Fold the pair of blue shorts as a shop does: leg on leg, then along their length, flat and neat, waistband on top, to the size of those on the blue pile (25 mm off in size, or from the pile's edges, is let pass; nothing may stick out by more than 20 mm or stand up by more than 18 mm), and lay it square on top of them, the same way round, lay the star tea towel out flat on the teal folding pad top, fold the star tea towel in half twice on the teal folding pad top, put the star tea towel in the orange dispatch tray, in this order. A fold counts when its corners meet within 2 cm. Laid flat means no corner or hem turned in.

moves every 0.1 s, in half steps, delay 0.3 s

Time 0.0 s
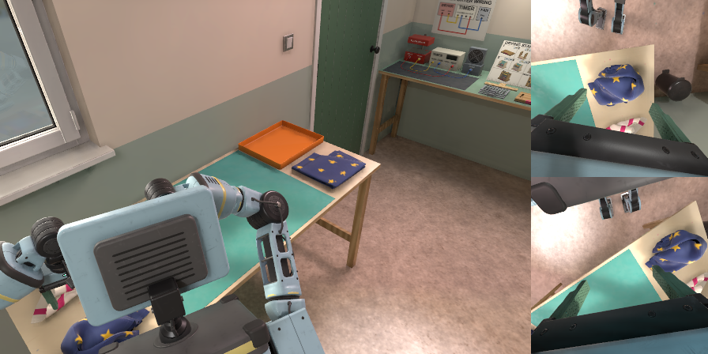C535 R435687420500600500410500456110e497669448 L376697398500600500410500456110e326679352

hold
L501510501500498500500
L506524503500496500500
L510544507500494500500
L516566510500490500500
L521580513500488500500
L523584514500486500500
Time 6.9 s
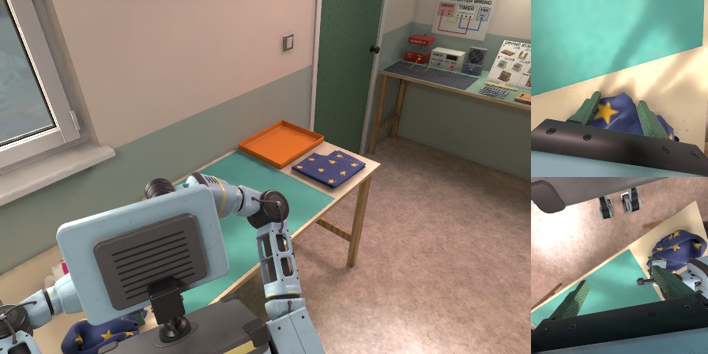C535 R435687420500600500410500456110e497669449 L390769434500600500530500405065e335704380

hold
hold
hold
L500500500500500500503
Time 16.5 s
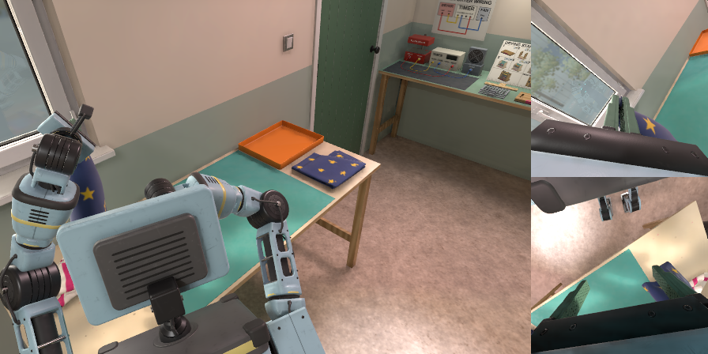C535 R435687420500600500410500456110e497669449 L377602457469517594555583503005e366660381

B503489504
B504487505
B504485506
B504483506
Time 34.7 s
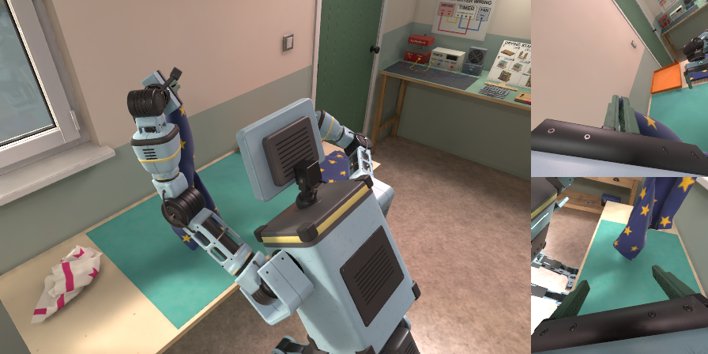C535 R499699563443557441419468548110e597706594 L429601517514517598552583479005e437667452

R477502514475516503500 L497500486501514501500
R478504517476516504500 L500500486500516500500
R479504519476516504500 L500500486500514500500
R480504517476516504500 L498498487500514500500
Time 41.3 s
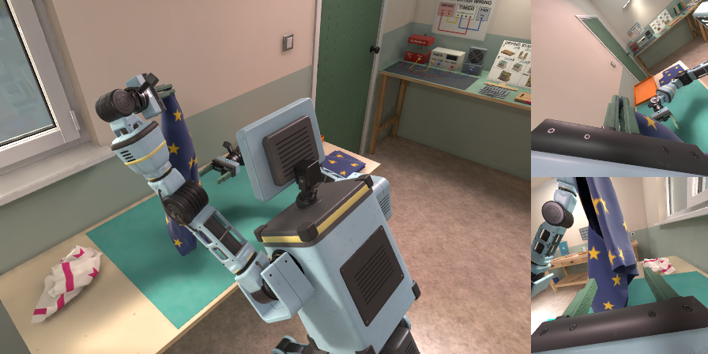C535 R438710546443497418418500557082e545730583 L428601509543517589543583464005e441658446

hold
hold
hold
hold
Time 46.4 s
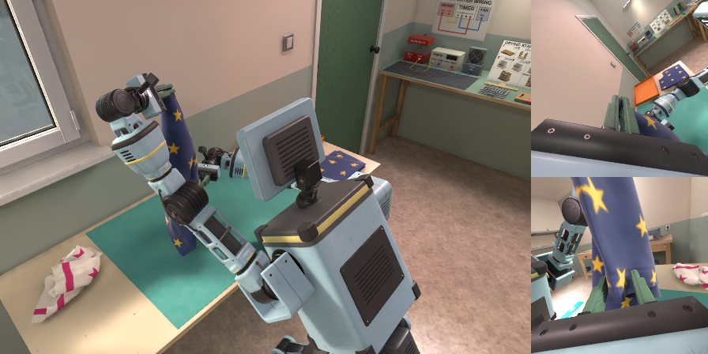C535 R428706527473497404404500527040e516719561 L428601509543517589543583464005e441658446

hold
R500500500500500500490
R500500500500500500490
R500500500500500500490
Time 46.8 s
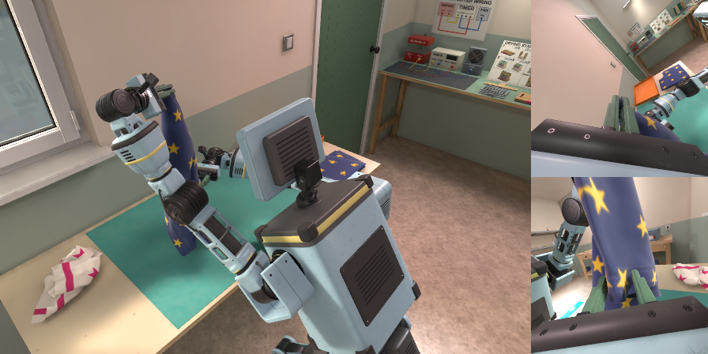C535 R428705527473497404404500527043e516718560 L428601509543517589543583464005e441658446

R501500499500500500495
hold
hold
R499500501500500500490
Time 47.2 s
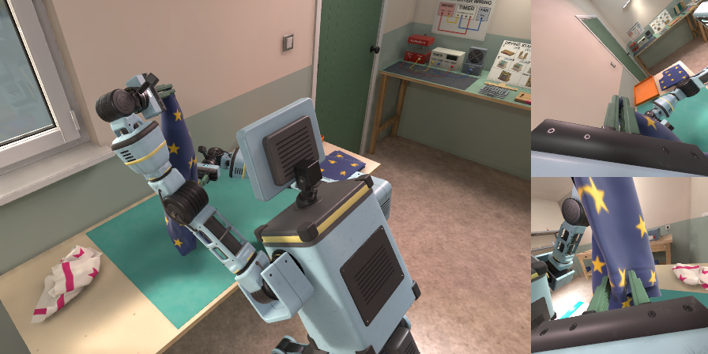C535 R427706527473496404404500527031e516718560 L428601509543517589543583464005e441658446

R499500501500500500490
R500500500500500500496
R501500499
hold
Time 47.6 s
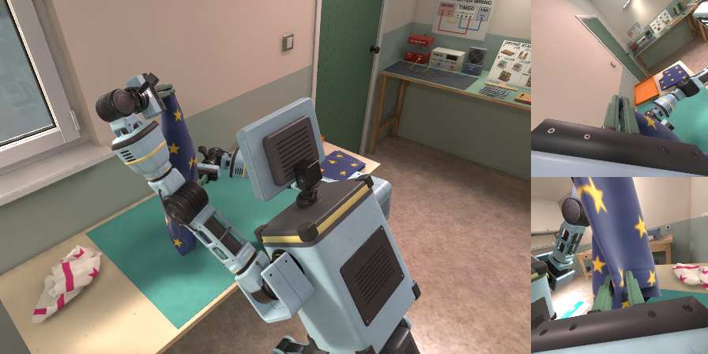C535 R428706527473497404404500527017e516718560 L428601509543517589543583464005e441658446

hold
R500500500500500500493
R500500500500500500493
hold
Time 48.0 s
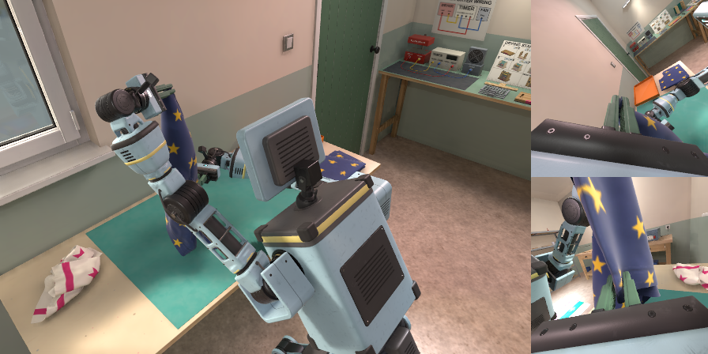C535 R428706527473497404404500527013e516719561 L428601509543517589543583464005e441658446

hold
hold
hold
hold
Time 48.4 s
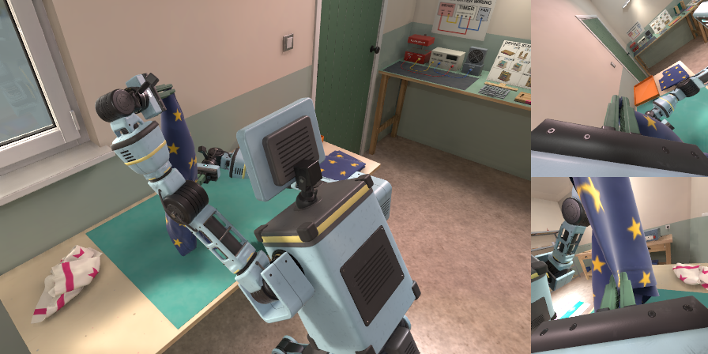C535 R428706527473497404404500527004e516719561 L428601509543517589543583464005e441658446

hold
hold
hold
hold
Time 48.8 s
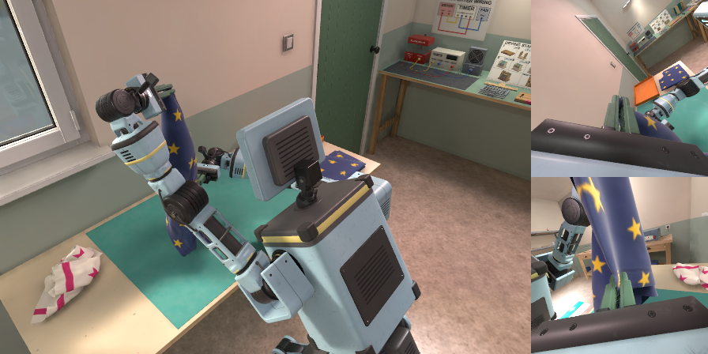C535 R428706527473497404404500527004e516719560 L428601509543517589543583464005e441658446

hold
hold
hold
hold
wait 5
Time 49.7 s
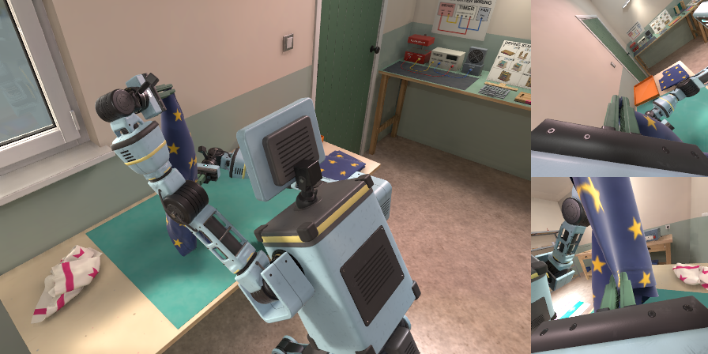C535 R428706527473497404404500527004e516719560 L428601509543517589543583464005e441658446

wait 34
R504496507504502501500 L500500500
R510492515510506501500 L499500499501498501500
R521488527516512501500 L497500500501496501500
R530484535520516500500e559486566 L494500500500494500500
R531482539523518500500 L494502500500494500500
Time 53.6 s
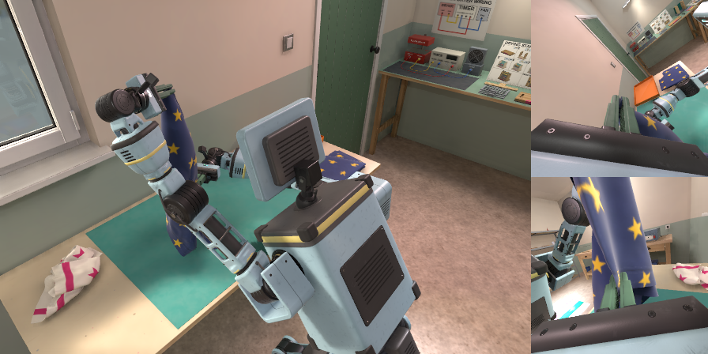C535 R428705527473497404404500527004e517718561 L428601509543517589543583464005e441658446

R533482538524516501500 L494500500500494500500
R531482537524516501500 L494502500500494500500
R530480538523516500500 L494500500500494500500
R533478538523518500500 L494502503500494500500
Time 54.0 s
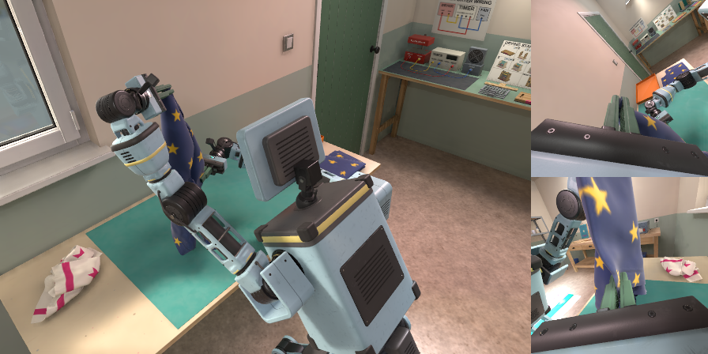C535 R433702534463511408407495537004e527716573 L427601509539517590544583466005e440660446

R539476538524518501500 L496502501500496500500
R541474541524516501500 L494502500500496500500
R539476541524516501500 L494498500500494500500
R537476542524516501500 L493500501500494500500
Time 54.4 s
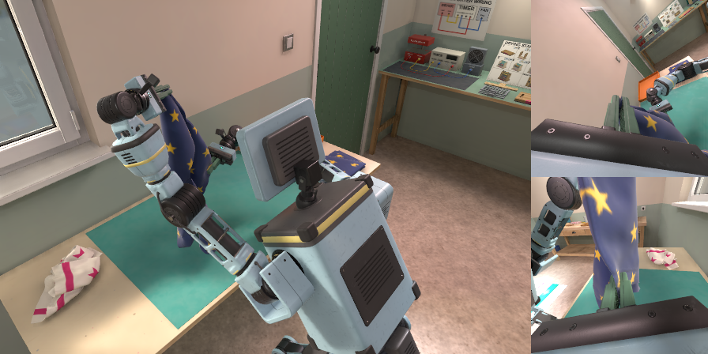C535 R440698542452526416412487547004e539709582 L425602510535517592545583468005e439661447

R536472544523516500500e554456514 L493500501500494500500
R537466542523516500500 L493500501501494501500
R537460539524516501500 L493500499501494501500
R539456538524518501500 L493500499500494500500
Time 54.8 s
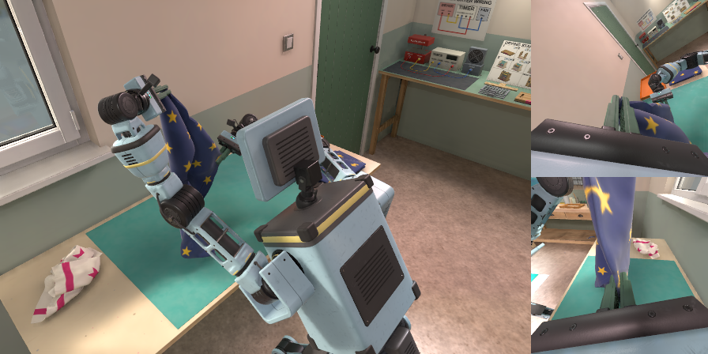C535 R448693551441539429419477554004e551702588 L424602510532517593547583469005e438662447

R539454538525518500500 L493500499500494500500
R539454541524516498500 L494500500500494500500
R537452542523516500500 L494500500500494500500
R537452539524518501500 L494500500500494500500
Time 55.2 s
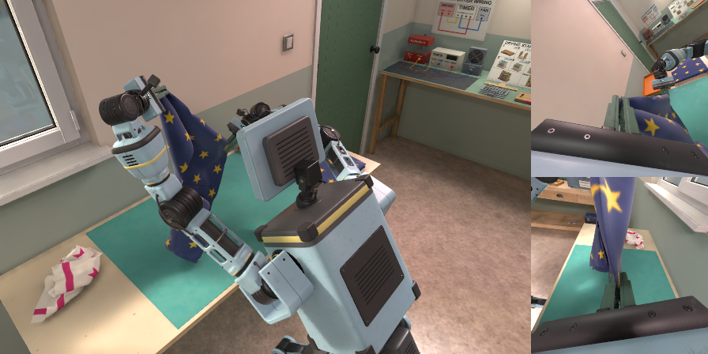C535 R456685560433549445427466559004e562692590 L422602510527517595548583472005e437664447

R536450535524518501500 L494500500500494500500
R533446532524518501500 L493500499500494500500
R531442531524516501500 L492502500500494500500
R531440528524516498500e507472487 L493502501501494501500
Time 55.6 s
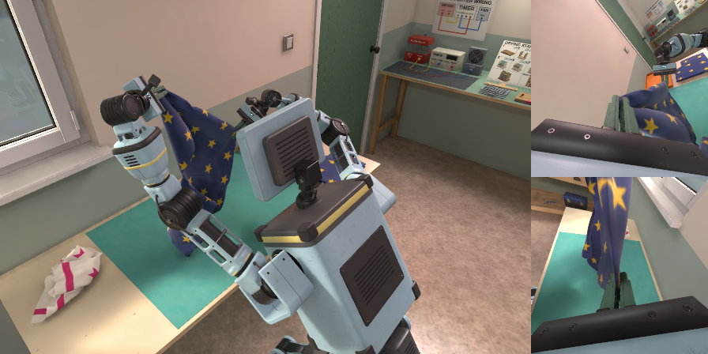C535 R464675568427557463434455561004e570684589 L421603510523517596549583474005e436665447

R531440528523518500500e499482490 L496500501501494501500
R529442528524518501500e493486490 L494500500500494500500
R527442524524518501500e489484489 L494500500500494500500
R523438520524518501500e480480486 L493500499500492500500
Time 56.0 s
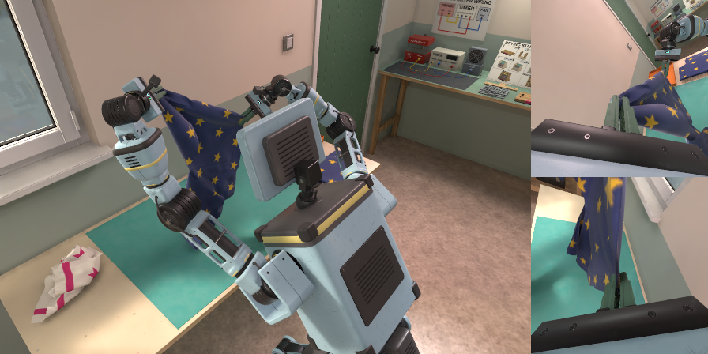C535 R471662575423562483442444560004e574676586 L420603510519517597550583476005e435666447

R519438515524518501500e477474483 L493500499500492500500
R514440514525518500500e479470479 L493500499500494500500
R514440514525518500500e479470476 L493500499500494500500
R517438514524518501500 L492502500500494500500
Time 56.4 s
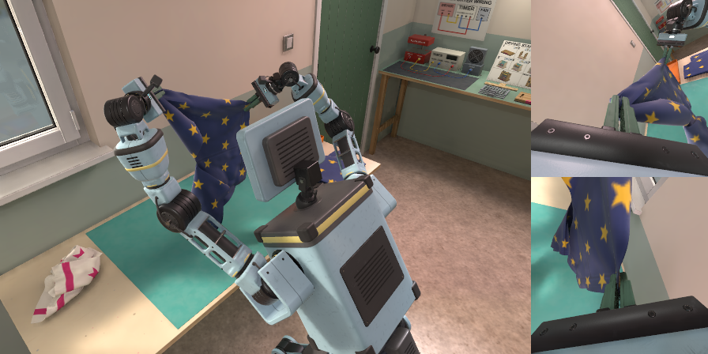C535 R476650580422562504451434556004e571673584 L419603511514517598551583478005e435667447

R520436514524518501500 L493502501499494501500
R517438511524518501500 L494500500499494501500
R510444507524518501500e488468472 L496498499501494501500
R509448503524518501500 L493500499501492501500
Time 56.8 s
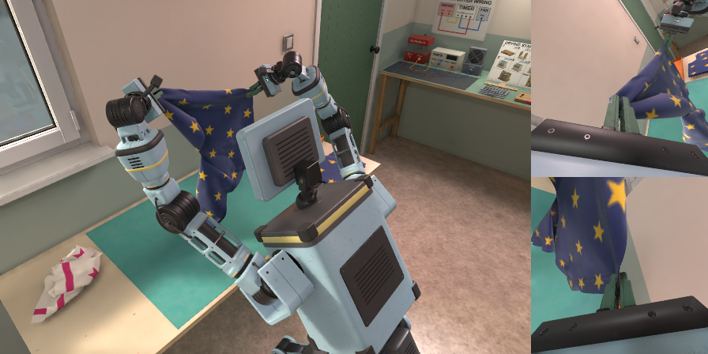C535 R479637583423559525458424549004e567666579 L417604511510517598552583480005e434667447

R510450501524518501500e487474473 L492502500500492500500
R513448504524518501500 L493502499500494500500
R511448506523516500500e481478473 L496500499500494500500e494502492
R507458504520514500500 L493500499
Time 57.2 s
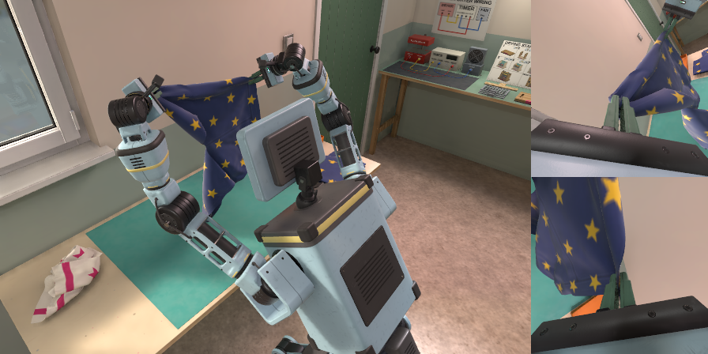C535 R482624585427552544464416540004e565659572 L416604511506517598552584483005e434668447

R503476503513510501500e484496487 L493502499500496500500
hold
hold
R501496501
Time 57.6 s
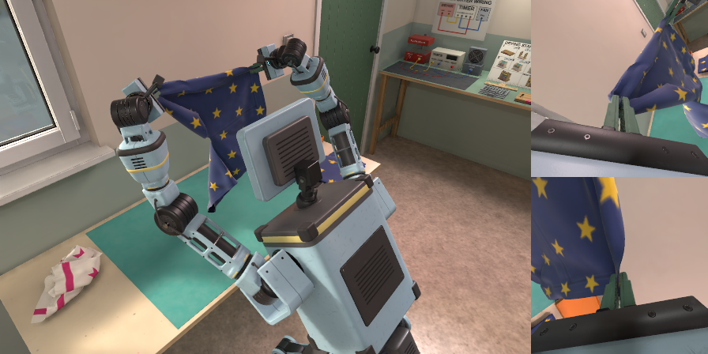C535 R484614586433544560468410530005e562654567 L415604511502517599553583485005e433668446

hold
R500500500501500499500
hold
hold
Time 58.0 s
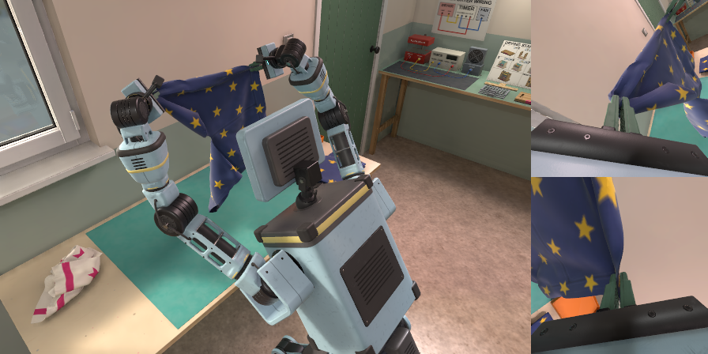C535 R484613586434542562470409529005e561654566 L415604511501517599553583485005e433669446

hold
hold
hold
hold
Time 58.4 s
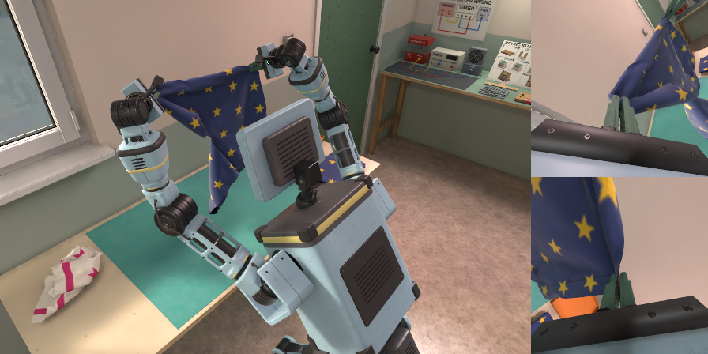C535 R484613586434542562469409528005e561654566 L414604511501517599553583485005e433669446

hold
hold
hold
hold
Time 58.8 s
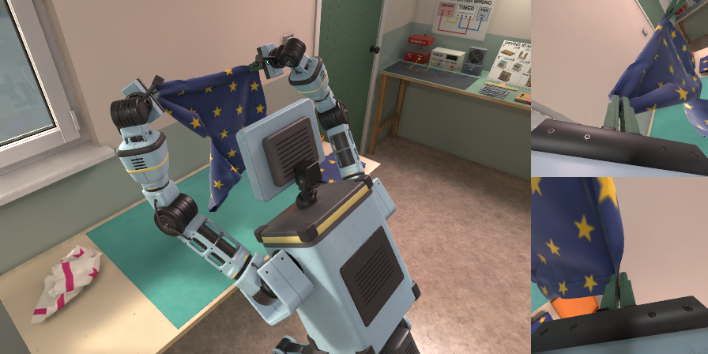C535 R484613586434542562469409528005e561654566 L414604511501517599553583485005e433669446

hold
hold
hold
hold
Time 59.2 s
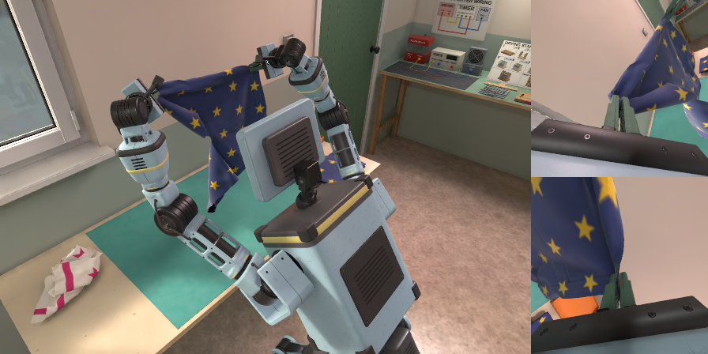C535 R484613586434542562469409528005e561654566 L414604511501517599553583485005e433669446

hold
hold
hold
hold
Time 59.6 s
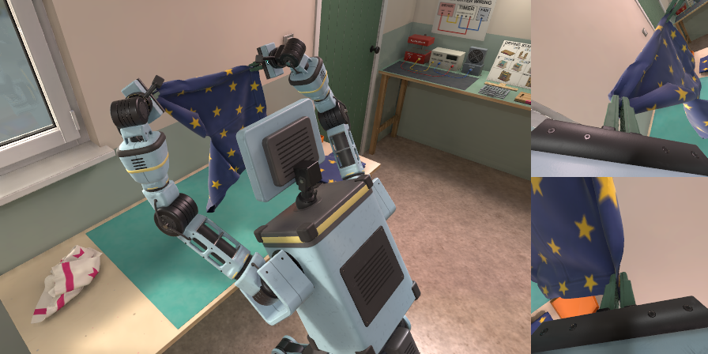C535 R484613586434542562469409528005e561654566 L414604511501517599553583485005e433669446

hold
hold
hold
hold
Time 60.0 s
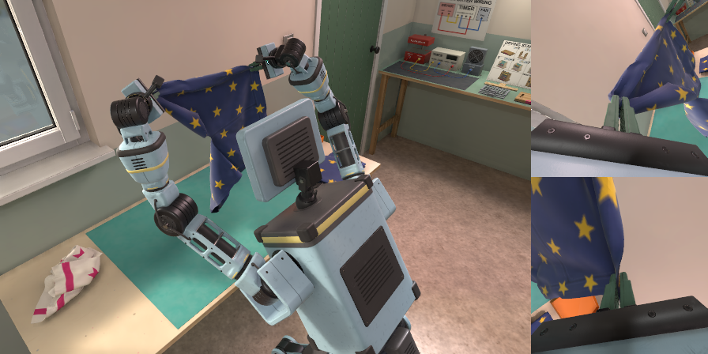C535 R484613586434542562469409528005e561654566 L414604511501517599553583485005e433669446

hold
hold
hold
hold
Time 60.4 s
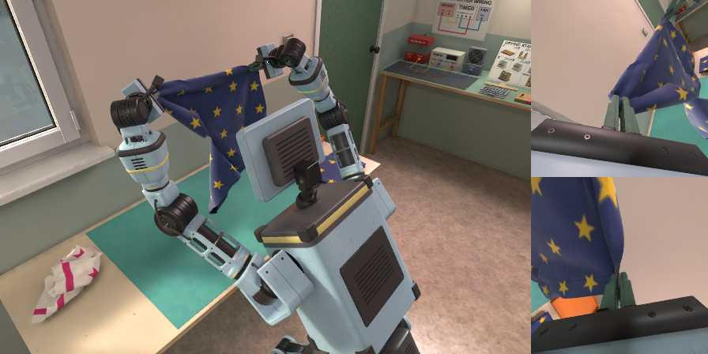C535 R484613586434542562469409528005e561654566 L414604511501517599553583485005e433669446

hold
hold
hold
hold
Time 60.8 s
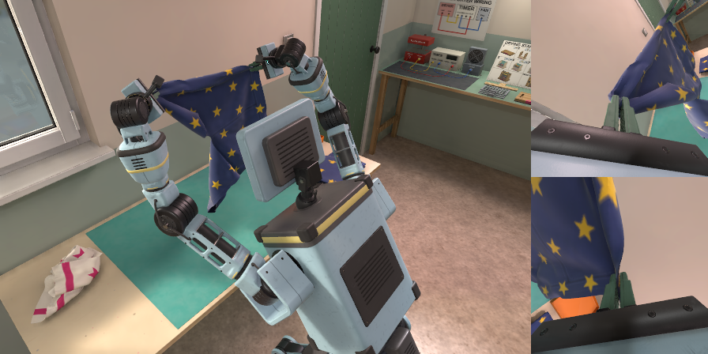C535 R484613586434542562469409528005e561654566 L414604511501517599553583485005e433669446

hold
hold
hold
hold
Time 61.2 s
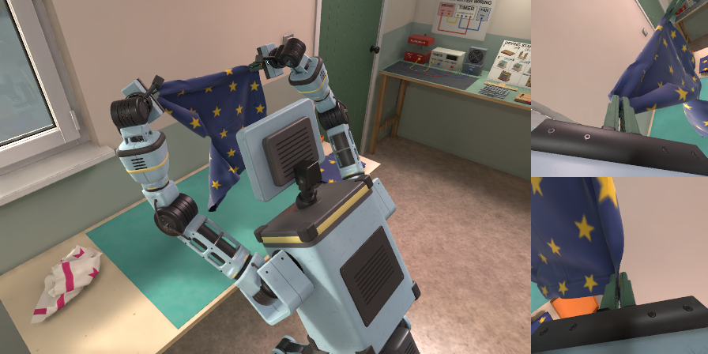C535 R484613586434542562469409528005e561654566 L414604511501517599553583485005e433669446

hold
hold
hold
hold
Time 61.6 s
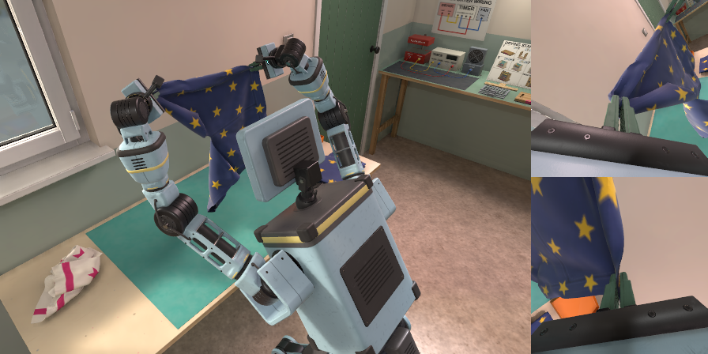C535 R484613586434542562469409528005e561654566 L414604511501517599553583485005e433669446

hold
hold
hold
hold
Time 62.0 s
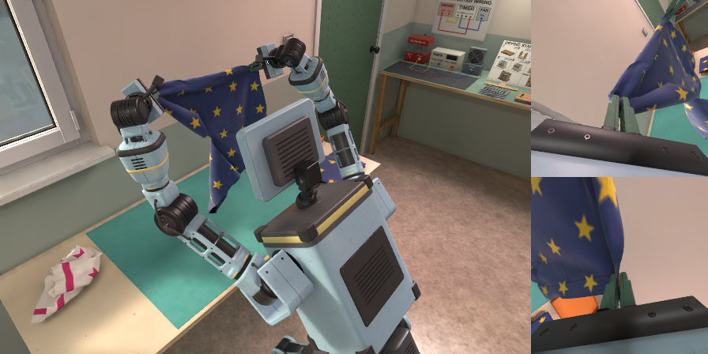C535 R484613586434542562469409528005e561654566 L414604511501517599553583485005e433669446

hold
hold
hold
hold
